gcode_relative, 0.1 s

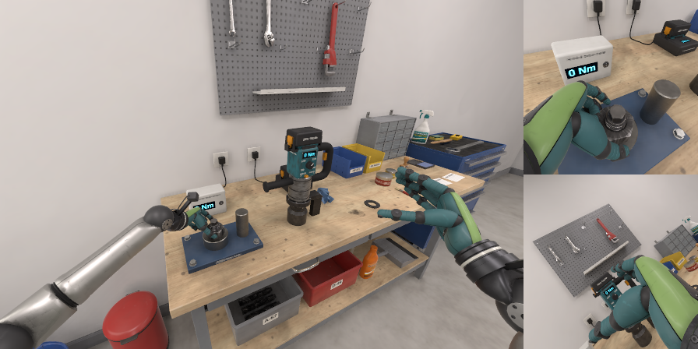R 558 -114 375, 38 92 4, 84 -37 40, 96, tips 15 -12 123, 21 106 124, 4 106 125, -13 107 122, -28 104 102. L 651 375 90, 34 -54 -77, -84 -54 1, 52, tips 15 -1 125, 15 -92 125, 6 -43 74, -10 -40 66, -22 -39 60. Camera 138 28 584, 86 27 -43, 30 -95 0

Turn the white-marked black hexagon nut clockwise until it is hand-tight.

T2 G91 G1 X0.4 Y0.0 Z-1.5 A-0.2 B0.0 C0.1 S51.6
